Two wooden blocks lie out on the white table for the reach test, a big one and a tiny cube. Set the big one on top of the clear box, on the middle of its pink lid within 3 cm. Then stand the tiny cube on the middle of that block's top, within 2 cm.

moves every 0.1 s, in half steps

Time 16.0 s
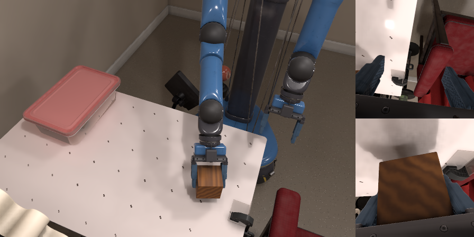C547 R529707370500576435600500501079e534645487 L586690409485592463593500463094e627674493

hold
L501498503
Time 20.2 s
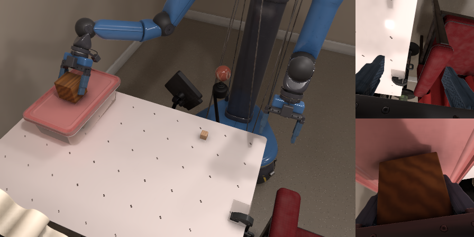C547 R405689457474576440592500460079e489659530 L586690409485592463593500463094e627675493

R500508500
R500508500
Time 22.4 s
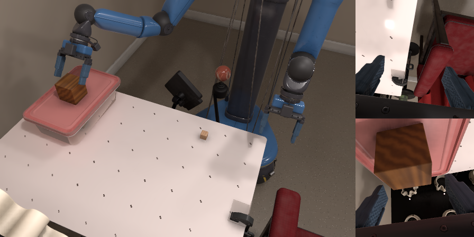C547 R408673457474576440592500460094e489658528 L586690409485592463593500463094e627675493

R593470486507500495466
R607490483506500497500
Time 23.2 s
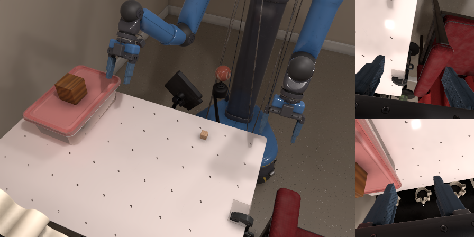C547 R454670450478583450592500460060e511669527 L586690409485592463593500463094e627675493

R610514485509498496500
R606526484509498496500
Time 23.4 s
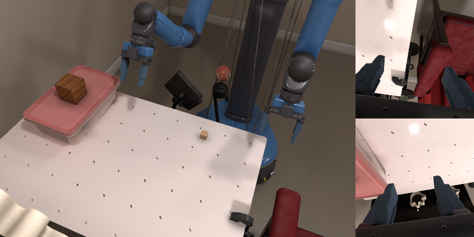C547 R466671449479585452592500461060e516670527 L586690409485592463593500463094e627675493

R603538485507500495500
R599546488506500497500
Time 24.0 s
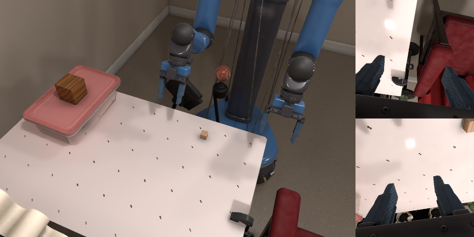C547 R496685445483590459592500461060e531675533 L586690409485592463593500463094e627675493

R595552487507498495500
R595552487506498497500
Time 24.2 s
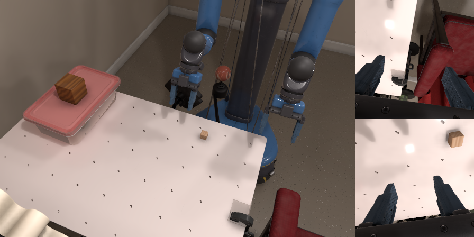C547 R510693443484591463592500461060e534675534 L586690409485592463593500463094e627675493

R592550488506500497500
R587546490506500497500
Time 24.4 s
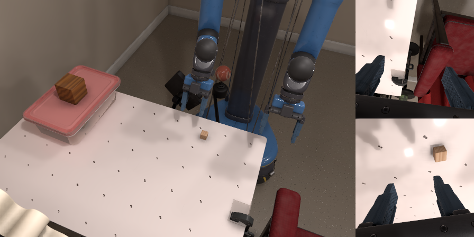C547 R520698441485593465592501461060e537676535 L586690409485592463593500463094e627675493

R572538491505498496500
R555528492505498496500
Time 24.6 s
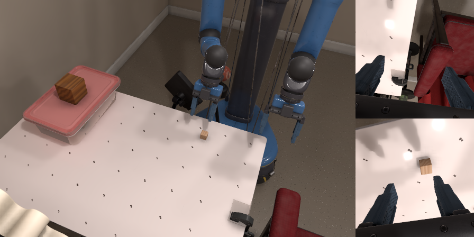C547 R527702441485593467592501461060e539676535 L586690409485592463593500463094e627675493

R535518495
R517508498
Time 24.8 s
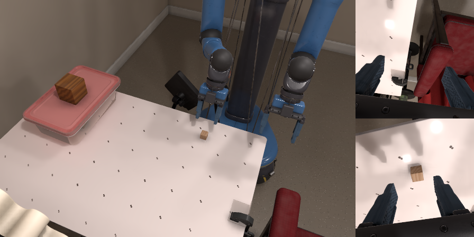C547 R532705440487594469592500462060e539676534 L586690409485592463593500463094e627675493

R503502502
hold
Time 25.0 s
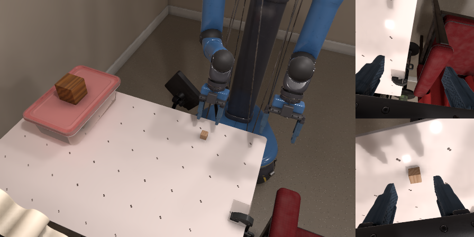C547 R533706440487594469592500462060e540676534 L586690409485592463593500463094e627675493

hold
R498514492
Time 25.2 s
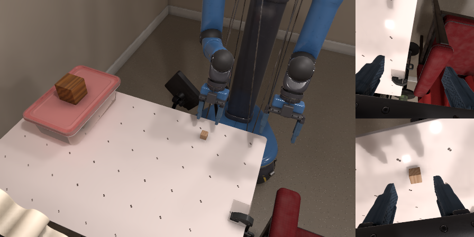C547 R533706440487594468592500462060e540676534 L586690409485592463593500463094e627675493

R495532485
R491544479
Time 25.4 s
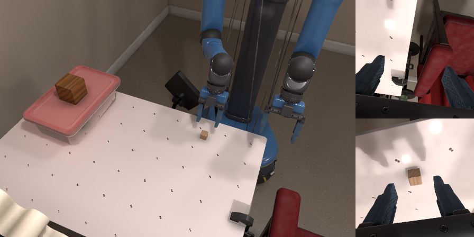C547 R533709438487594469592500462060e539675534 L586690409485592463593500463094e627675493

R490546478
R492540482
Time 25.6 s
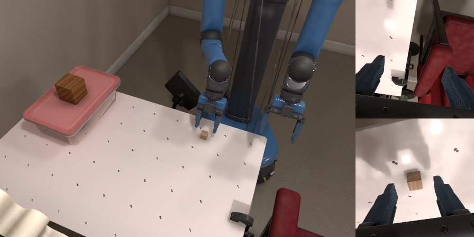C547 R532713436487594469592500462060e539675532 L586690409485592463593500463094e627675493

R495530485
R497522489
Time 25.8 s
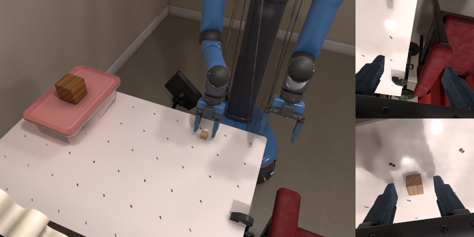C547 R531717434487594469592500462060e539675531 L586690409485592463593500463094e627675493

R498514492
R499506497
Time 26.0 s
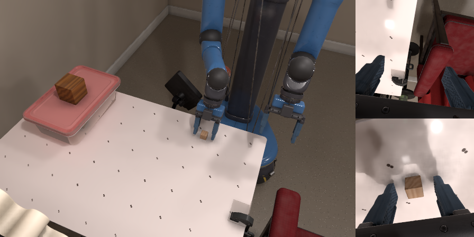C547 R530720433487594469592500462060e539675531 L586690409485592463593500463094e627675493

R500502500
R500500500500500500460
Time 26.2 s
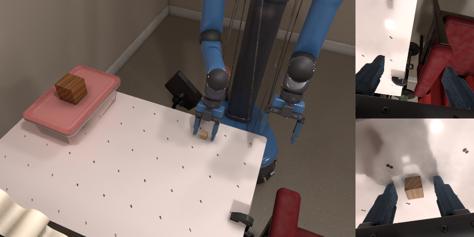C547 R530720433487594469592500462060e539675531 L586690409485592463593500463094e627675493

R500498500500500500460
R500498500500500500460
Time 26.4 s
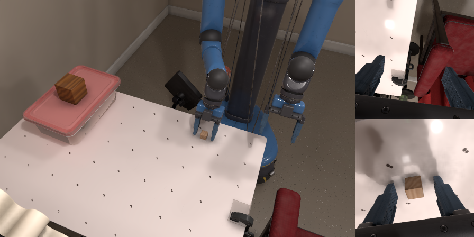C547 R530720433487594469592500462055e539675531 L586690409485592463593500463094e627675493

hold
R500500500500500500460
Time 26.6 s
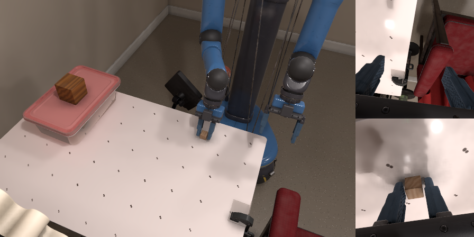C547 R530720433487594469592500462033e539675531 L586690409485592463593500463094e627675493

R500500500500500500467
hold
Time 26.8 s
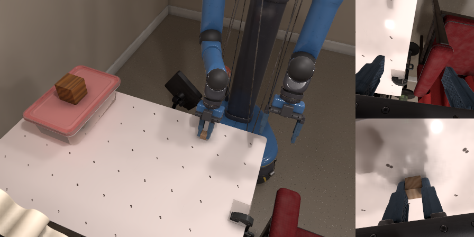C547 R530720433487594469592500462024e539675531 L586690409485592463593500463094e627675493

hold
hold
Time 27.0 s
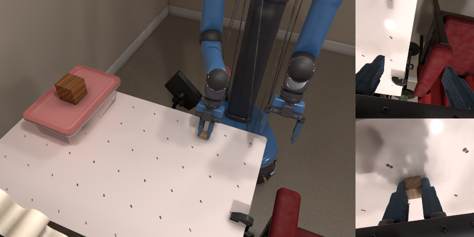C547 R530720433487594469592500462024e539675531 L586690409485592463593500463094e627675493

hold
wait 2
R484488504
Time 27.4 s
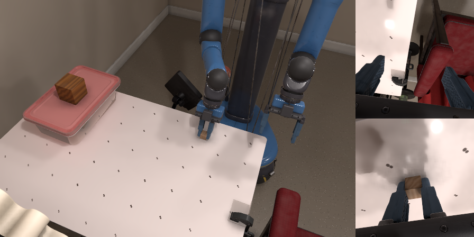C547 R530720433487594469592500462024e539675531 L586690409485592463593500463094e627675493

R466474508
R446462513
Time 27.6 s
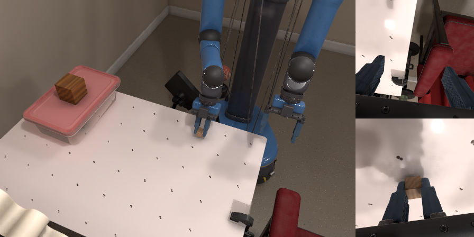C547 R527717434487594468592500462024e538675531 L586690409485592463593500463094e627675493

R432452514
R422446515
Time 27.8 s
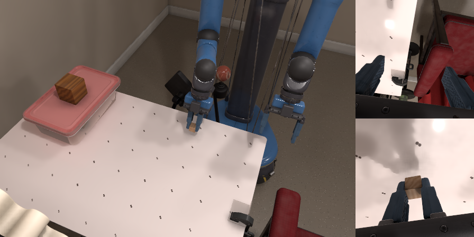C547 R519712435487594468592500462024e536675531 L586690409485592463593500463094e627675493

R417442517
R416440519
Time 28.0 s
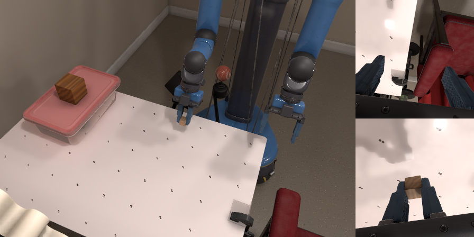C547 R508704438487594468593500462024e533674530 L586690409485592463593500463094e627675493

R417440517
R415440516
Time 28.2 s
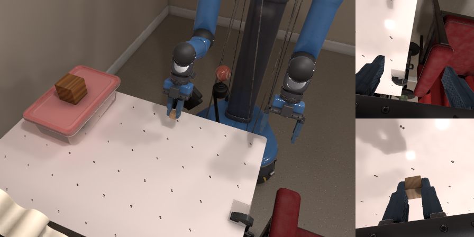C547 R498698439487594468593500462024e530674529 L586690409485592463593500463094e627675493

R417440517
R416440519
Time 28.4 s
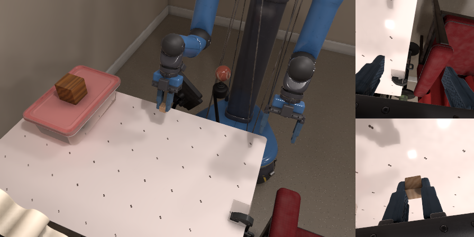C547 R491693441487594468592500462024e526672526 L586690409485592463593500463094e627675493

R414438518
R414440518500502500500
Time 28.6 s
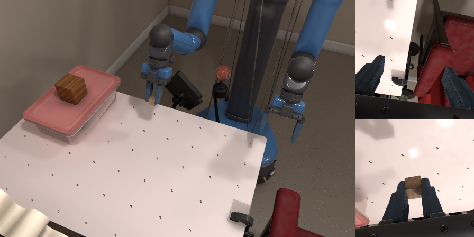C547 R482686443487594468593500462024e521670523 L586690409485592463593500463094e627675493

R414442518
R414446518
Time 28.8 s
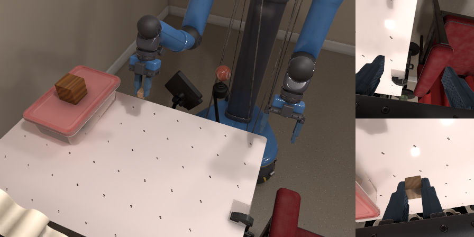C547 R472679445487594468592499461024e516667520 L586690409485592463593500463094e627675493

R411450518
R406458520
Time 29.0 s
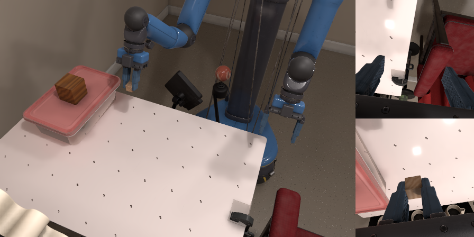C547 R460673447487594468592499461024e509664518 L586690409485592463593500463094e627675493

R403464521
R400472521
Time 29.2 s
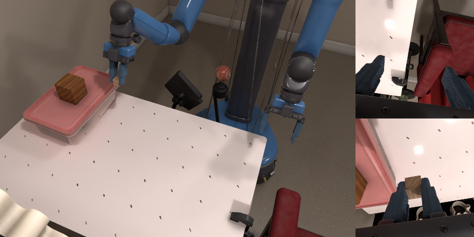C547 R449669450487594469592499461024e503660516 L586690409485592463593500463094e627675493

R400480521499502502500
R399488520
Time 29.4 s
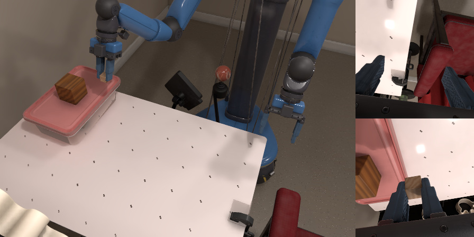C547 R440668451487594468592499461024e496656516 L586690409485592463593500463094e627675493

R399496520
R398502522
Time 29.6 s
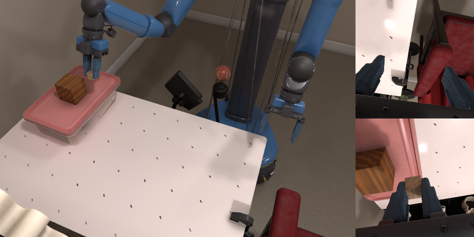C547 R429667453487594468592499461024e490652516 L586690409485592463593500463094e627675493

R400506521
R411512518
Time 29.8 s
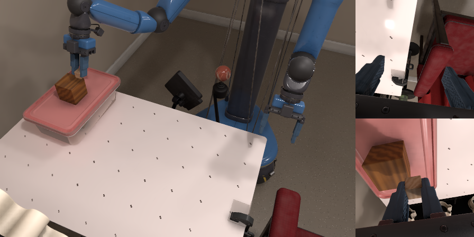C547 R415668456487594468592499461024e484647517 L586690409485592463593500463094e627675493

R429516515
R450518511
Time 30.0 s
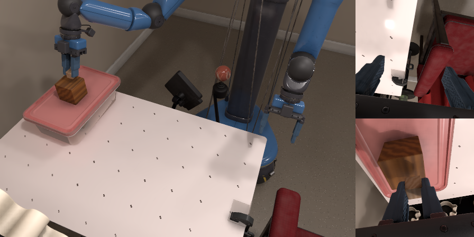C547 R409670458487594468592499461024e479643517 L586690409485592463593500463094e627675493

R471518506
R487512502
